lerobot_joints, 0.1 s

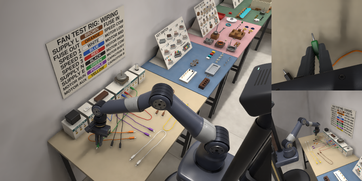R joints -24 56 56 19 67 -91, 578 301 864, -9 29 -95, 96 29 0, 11. Torso joints 448. Base. Camera -7 726 1906, 45 -58 -68, -79 -61 0
{"j1.pos": -23.6, "j2.pos": 56.1, "j3.pos": 55.8, "j4.pos": 19.3, "j5.pos": 67.1, "j6.pos": -90.9, "grip.pos": 10, "t1.pos": 448.1, "forward.pos": 0.0, "left.pos": 0.0, "turn_left.pos": 0.0}

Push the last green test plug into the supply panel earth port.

{"j1.pos": -23.7, "j2.pos": 55.3, "j3.pos": 55.8, "j4.pos": 18.9, "j5.pos": 64.8, "j6.pos": -80.8, "grip.pos": 0, "t1.pos": 448.1, "forward.pos": 0.0, "left.pos": -0.2, "turn_left.pos": 0.0}
